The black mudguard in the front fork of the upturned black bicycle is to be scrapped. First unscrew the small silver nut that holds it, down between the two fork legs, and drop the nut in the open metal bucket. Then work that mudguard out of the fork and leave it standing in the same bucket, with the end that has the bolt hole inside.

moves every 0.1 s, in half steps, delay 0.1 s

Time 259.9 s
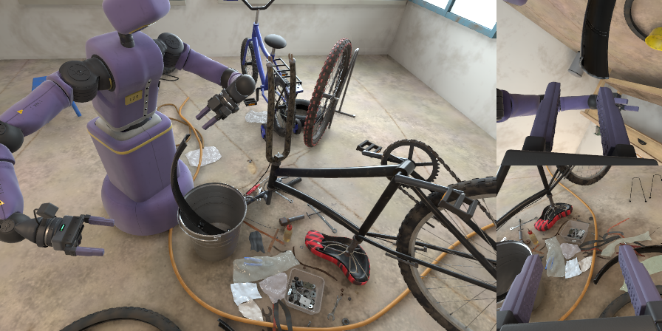C543 R422644339596526506506500400068e355604381 L465627437424560474555537425036e486618499

L526432503e516454481
L513458503e510468491
Le503488495
hold
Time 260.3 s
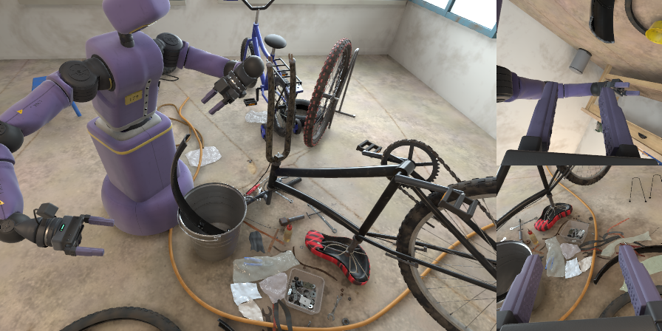C543 R422644339596526506506500400068e355604381 L469615438424560474555537425036e488612497

hold
hold
hold
hold
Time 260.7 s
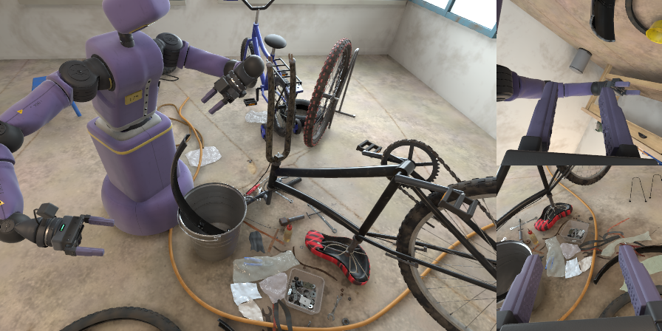C543 R422644339596526506506500400068e355604381 L469615438424560474555537425036e488612497

hold
hold
hold
hold
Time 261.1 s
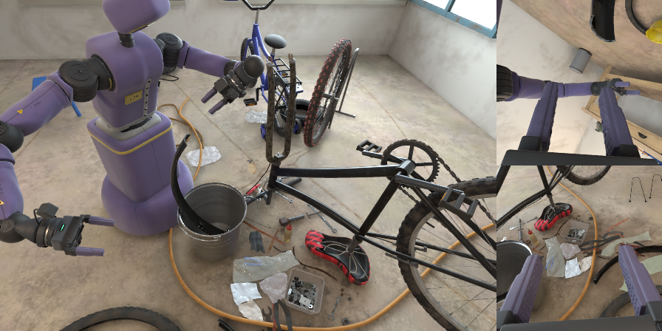C543 R422644339596526506506500400068e355604381 L469615438424560474555537425036e488612497

done
